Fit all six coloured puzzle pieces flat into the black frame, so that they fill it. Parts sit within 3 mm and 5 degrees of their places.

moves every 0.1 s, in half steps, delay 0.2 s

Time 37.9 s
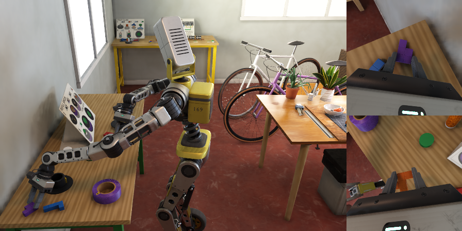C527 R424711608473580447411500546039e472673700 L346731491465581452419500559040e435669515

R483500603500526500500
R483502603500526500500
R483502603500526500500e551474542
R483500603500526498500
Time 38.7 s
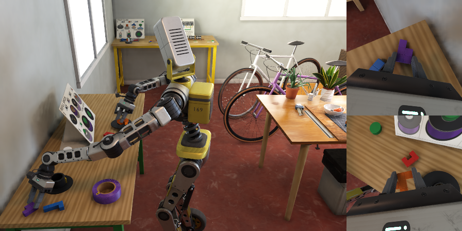C527 R416711654455581462436501577039e496665721 L346731491465581452419500559040e435669515

R485500603500526500500
R482500605502526500500
R482500605502526500500
R484500605500526500500
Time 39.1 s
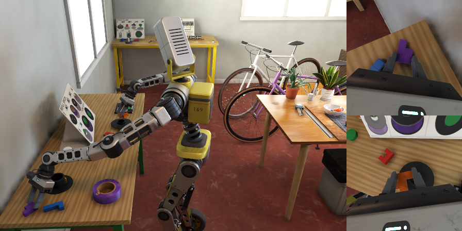C527 R413711674449581470450501587039e504661725 L346731491465581452419500559040e435669515

R484500605500526500500
R485502603500526500500
R485502603500526500500e504490502
R484502605500524500500e498490502
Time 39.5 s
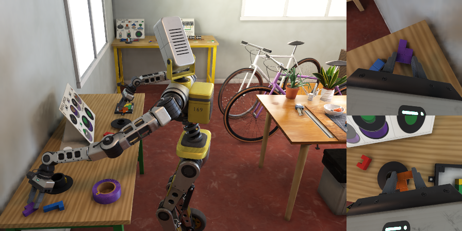C527 R408711700444581483471500596039e509658727 L346731491465581452419500559040e435669515

R484506605502522500500
R487514603502518500500
R487524591500512500500
R488534577500508500500
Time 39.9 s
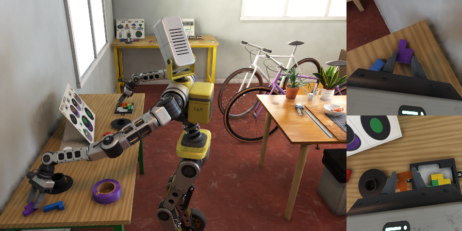C527 R405712724442581493489501599039e508657727 L346731491465581452419500559040e435669515

R492540554
R496540530502502500500
R499530514
R500520504
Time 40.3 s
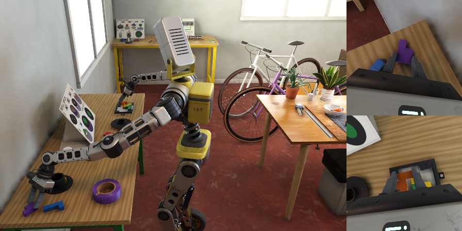C527 R402719741441581497495501600039e503661725 L346731491465581452419500559040e435669515

R500510500
hold
R500500500
R500500500
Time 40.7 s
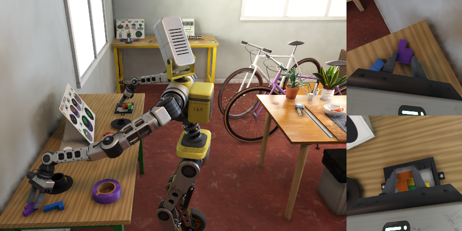C527 R402724743441581498496500600039e502663724 L346731491465581452419500559040e435669515

hold
R498502498
R498504498
R500508498
R500510500
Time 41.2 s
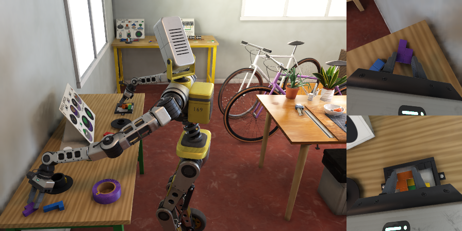C527 R402724742441581498496500600039e502663724 L346731491465581452419500559040e435669515

R500510500
R500510500
R500510500
R500510502
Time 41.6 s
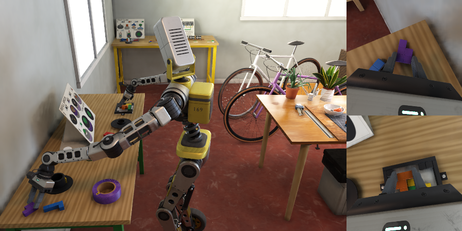C527 R402726742441581497496500600039e501664724 L346731491465581452419500559040e435669515

R500510502
R500510502
R500512500
R502510500
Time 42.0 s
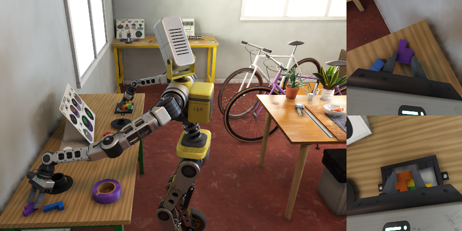C527 R402728742441581498496500600039e501665723 L346731491465581452419500559040e435669515

R500506500
hold
R500502500
hold
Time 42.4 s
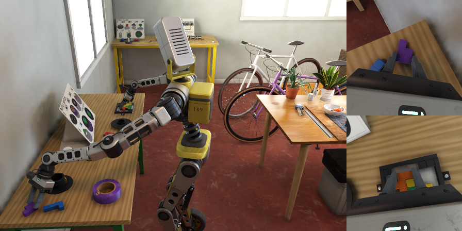C527 R402730742441581497496500600039e500666723 L346731491465581452419500559040e435669515

R500502500500500500514
R500502500500500500508
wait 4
R500498500 L500498500
R504490500 L500488500
R508480501 L502472500
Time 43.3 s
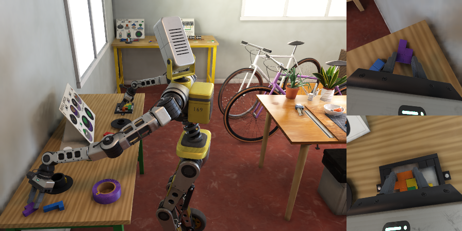C527 R402730742441581497496500600047e500666723 L346731491465581452419500559040e435669515

R512462499 L510448503
R516446495 L524430506
R517438491 L545426513
R513440487500500500504 L563428519
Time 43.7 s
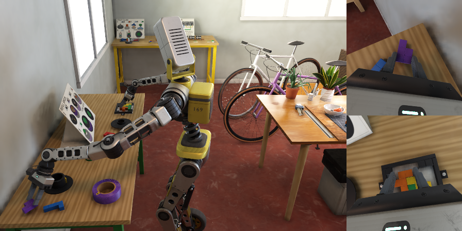C527 R404726742441581498496500600047e503663724 L347725491465580452419500559040e437667511

R507450486 L577436522
R505462488 L582444524
R503474492 L586450526
R502484496 L590454527
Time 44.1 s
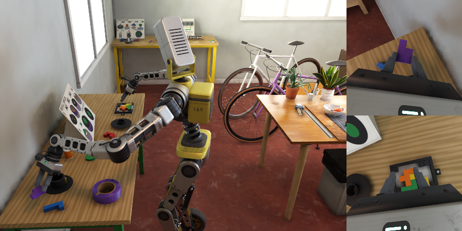C527 R407713740441581498496500600047e509657727 L360709495464580452419499559040e447662496

L592458527
R500498500 L592458527
L590460527500498498500
L588460526
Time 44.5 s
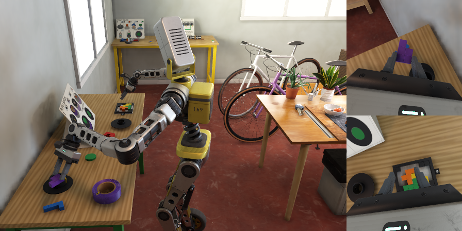C527 R407709739441581498496500600051e510656728 L379698501464580452419499559040e458655485

L584464524
L577468522
L561474518
L547480515
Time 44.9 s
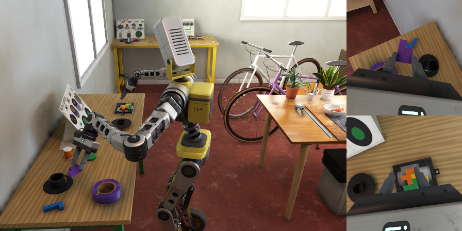C527 R407709739441581498496500600051e510656728 L399689507465580452419500559040e467647479

L531486510
L518490505
L508496503
hold
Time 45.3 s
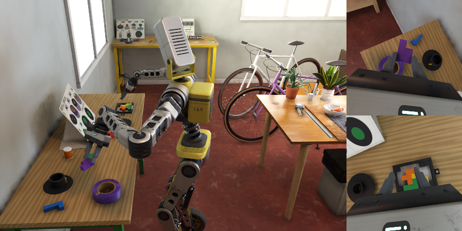C527 R407709739441581498496500600051e510656728 L410684510465580452419500559040e471643478

hold
hold
B500500494
B500500484
B500500473
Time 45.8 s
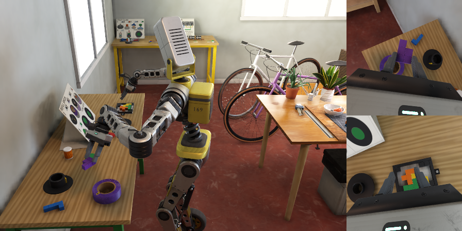C527 R407709739441581498496500600051e510656728 L411684510465580452419500558040e471643477

L500500502 B500500464
R502500502 B500500454
L498500502 B500500445
B500500438
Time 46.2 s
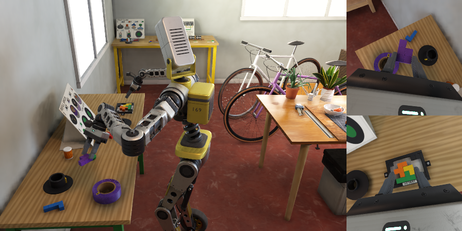C527 R418709747441581502504500600051e520656728 L404684519462581455424500564040e462643482

R502502500 B500500432
B500500428
L500498500500502500500 B500500425
R500500500 B500500423
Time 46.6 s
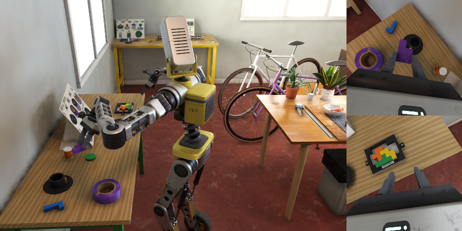C527 R448709764442581513522500597051e544656726 L391684542454581463437500578040e441643495

B500500423
B500500425
B500500429
B500500434
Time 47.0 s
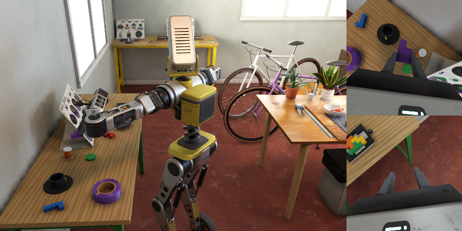C527 R489709776447581526545500589051e574656717 L382684574446581475458500591040e419643517

B500500440
B500500447
R498500500 B500500456
B500500466
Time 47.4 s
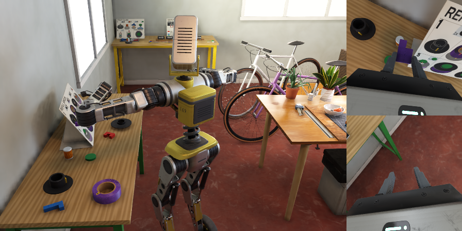C527 R526709779454581537562500578051e597656704 L380684604442581486477500597040e404643540

L500500498 B500500477
R498500500 B500500487
R496498500 L500500496 B502500493
L500502498500498500500 B510500487
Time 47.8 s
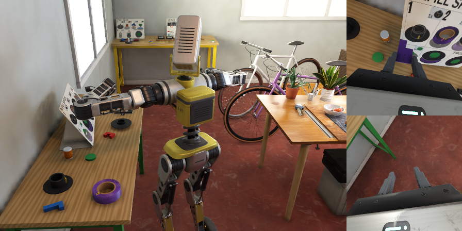C527 R545709778458581541570500571051e608656695 L381684618441581492487500599040e398643553

B521500474
R502506504 L498502506 B532499459
R504504502 L500500506 B541498446
B548497437
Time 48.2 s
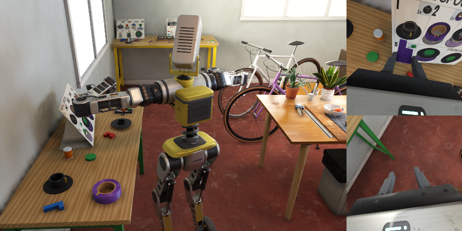C527 R552708780460581544574500567051e610656694 L380684629441580496492500600040e394643562

B552497432
L500500502 B554496430
L500500502500502500500 B553496431
R502502500 B548497436
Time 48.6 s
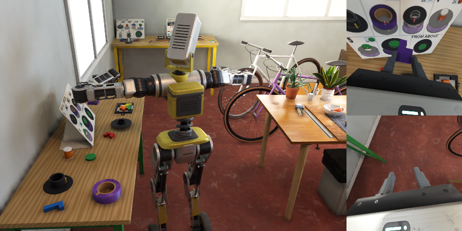C527 R577709790469581550585500553051e618656694 L380684674441581506511500599040e381643606

B542498444
L500498496 B534498456
R498498500 B524499469
L500498496 B512500483
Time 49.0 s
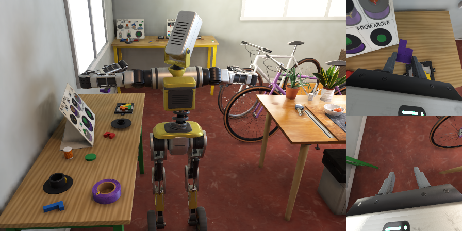C527 R605709795479581555594500535051e626656693 L389684721444581518531500595040e376643653

R496496500 L496498494
hold
L500500498
hold
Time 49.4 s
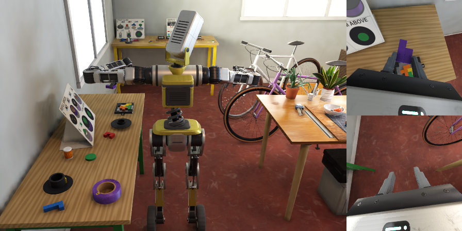C527 R613709796483581556596500529051e629656693 L393684734445581521537500593040e377643667

L500500502500498500500
L500500500
hold
hold
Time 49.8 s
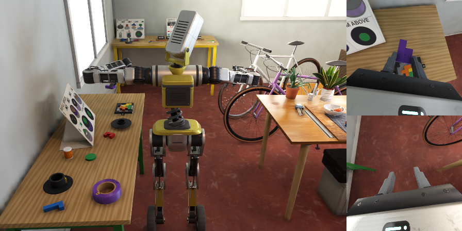C527 R613709795483581556596500529051e629656693 L393684734445581521536500593040e377643667

L497506512500504500500
L494512526500512500500
L493518536500526500500
L495520540500542500500
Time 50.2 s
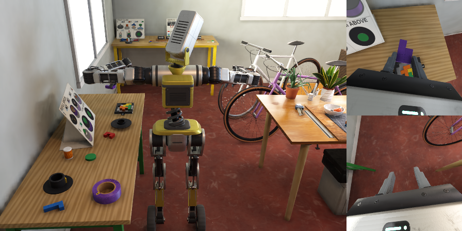C527 R613709795483581557596500529051e629656693 L393685735445581522538500592040e377643667

L497518540500552500500
L497516536502556500500
L500514534502558500500
L502512532500560500500
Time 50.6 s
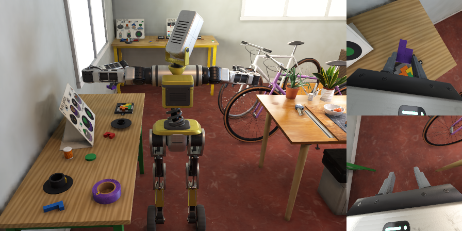C527 R613709796483581557596500529051e629656693 L392689744455581538566501575040e377640664

L502514530500560498500
L502516530500558498500
L502516528500558500500
L504516528502558500500
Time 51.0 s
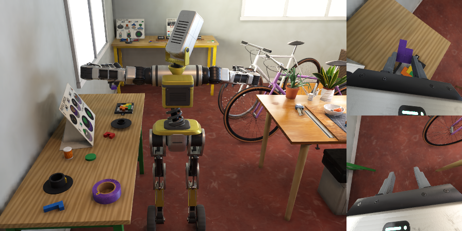C527 R613709796483581557596500529051e629656693 L392692751477581554592500539040e377633657

L506518527502558500500
L508520523500560500500
L511522521500560500500
L511522519500558500500
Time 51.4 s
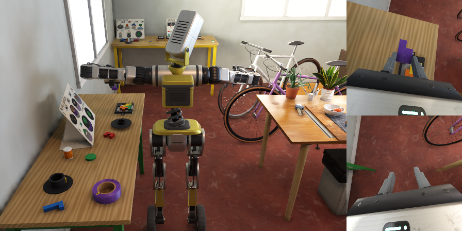C527 R613709795483581557596500529051e629656693 L393697757503581559600500496040e377632656

L515526515500558500500
L519526509500560500500
L522526504500560500500
L522526500502558500500
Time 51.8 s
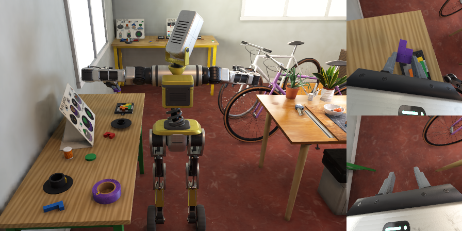C527 R613709796483581556596500529051e629656693 L396702761528581552588499453040e376639662

L522528496502558502500
L521528493500558502500
L519530491500558500500
L515530491500558500500
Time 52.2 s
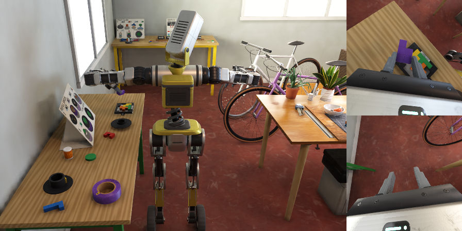C527 R613709795483581557596500529051e629656693 L400708761548581535559500419040e377648670

L513532493500554500500e520534554
L510534495500548500500
L506540494500538502500
L504542494500526502500
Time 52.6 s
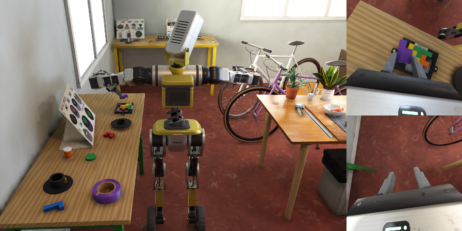C527 R613709796483581556596500529051e629656693 L404715759559580512521500402040e381657681

L502534498500514500500
L500522500
L500512500
hold
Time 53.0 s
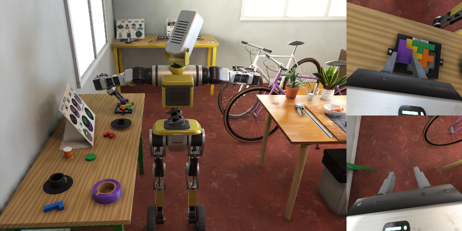C527 R613709796483581556596500529051e629656693 L405723758560580502503499400040e385662688

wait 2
L500500500
L500504500500500502500
L500508500
L500508500
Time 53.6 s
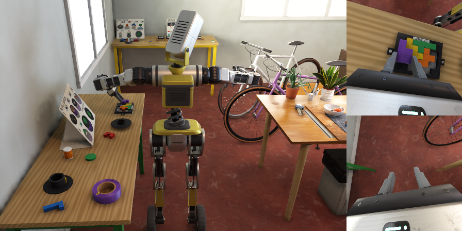C527 R613709796483581557596500529051e629656693 L405724758559580502504499400040e386663688

L500508500
L500510498
L500510498
L500508500
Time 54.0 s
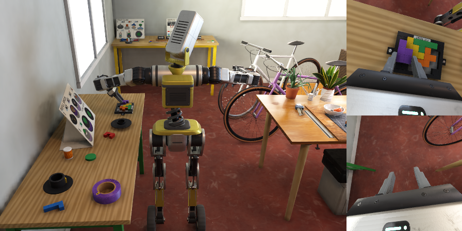C527 R613709796483581556596500529051e629656693 L404725758559581502504499400040e386663689

L500508500
L500510500
L500510500
L498510500
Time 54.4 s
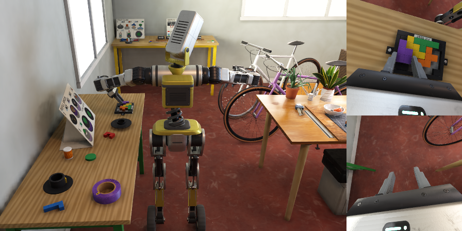C527 R613709796483581556596500529051e629656693 L405728758559581502504499400040e386664689

L498508500
L498508500
L498508500
hold
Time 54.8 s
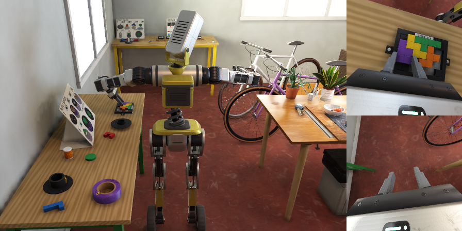C527 R613709796483581556596500529051e629656693 L405730758559581502504499400040e387665689

hold
L500500500500500500500
hold
hold
hold
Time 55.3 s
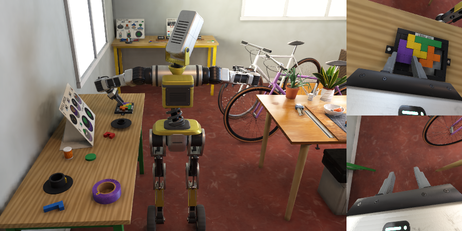C527 R613709795483581557596500529051e629656693 L405730758559580502504500400040e387665689

L500502500500500500514
L500502500500500500508
L500500500
hold
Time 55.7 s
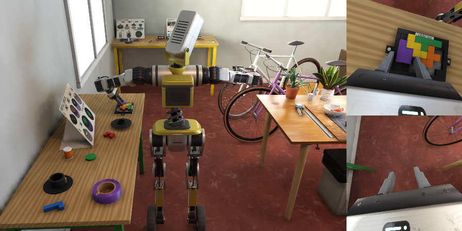C527 R613709796483581556596500529051e629656693 L405730758559581502504500400054e387665689

L498496500
L494488500
L486472501500496502500
L475448506500486502500
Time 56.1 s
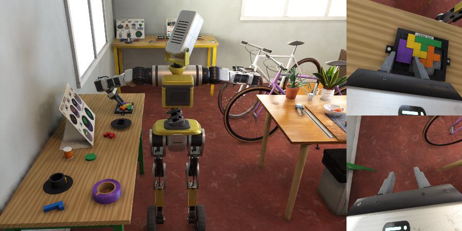C527 R613709796483581556596500529051e629656693 L404729758559581502504500400048e387665689

L467432514500474500500
L462434523500460500500
L462446533500450500504
L463460535500446500500
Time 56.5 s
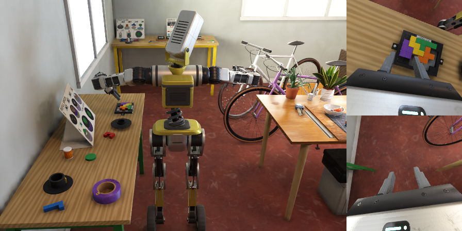C527 R613709796483581557596500529051e629656693 L398718760558581511519500402048e384660686

L476470522502446500500
L503482484502446500500
L524488452500446500500
L533492438500448500500
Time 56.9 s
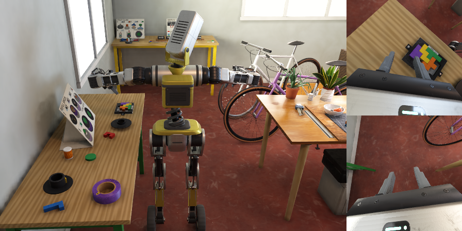C527 R613709796483581556596500529051e629656693 L392709766548581533556501417052e380655679

L532494440500450498500
L528494444500452498500
L528494448500462498500
L527494454500476498500
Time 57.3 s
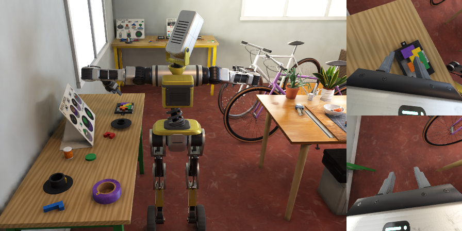C527 R613709796483581557596500529051e629656693 L399708753531581549584501446052e377637660

L523496462500486498500
L516498473
L509500485500498500500
L504500494
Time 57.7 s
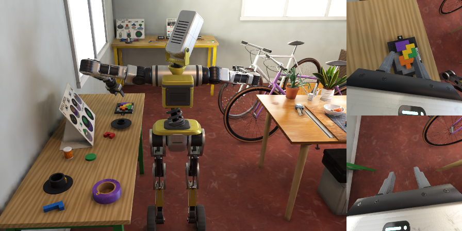C527 R613709796483581557596500529051e629656693 L404706743523581554592500461052e378625653

hold
hold
B498500501
B491500505
B480500511
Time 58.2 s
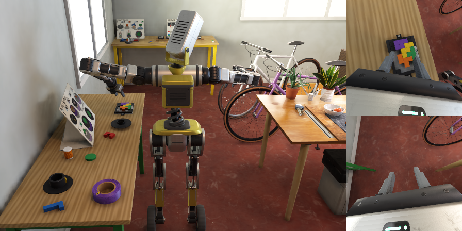C527 R613709796483581556596500529051e629656693 L405706742523581555592500461052e379623653

L500498496500500500500 B469499518
B458499523
R498498500 B449499528
L498500498 B443499532
